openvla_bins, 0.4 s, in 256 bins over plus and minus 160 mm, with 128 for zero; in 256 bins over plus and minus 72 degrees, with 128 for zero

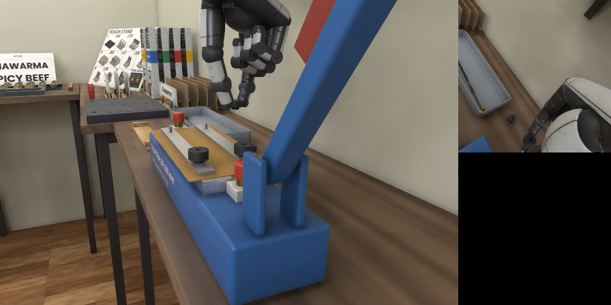R 10 -91 556, 1 95 30, 68 -23 70, 5, tips 22 48 176, 22 86 178, 10 64 90, -15 61 79, -31 59 72. Base. Camera 205, 0 -95 -31

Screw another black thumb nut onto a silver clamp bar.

116 128 113 128 104 121 0 128 128 128 128 128 128 128 128 128 128 128 128 128 128 128 128 128 128
